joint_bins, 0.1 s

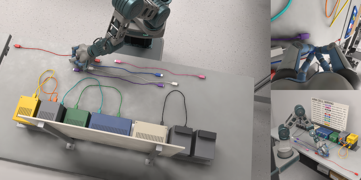R joints -49 86 32 130 35 -13 94, 380 -269 41, 3 -72 -69, -68 -52 51, 9, tips 0 -20 156, 9 0 151, 0 9 151, -20 0 156. Torso joints 578. Base. Camera 927 152 1248, -33 -5 -94, -17 98 1

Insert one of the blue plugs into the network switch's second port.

128 132 113 135 118 128 111 0 128 129 126 126 128 126 128 126 126 129 128 126 128 128 128 128
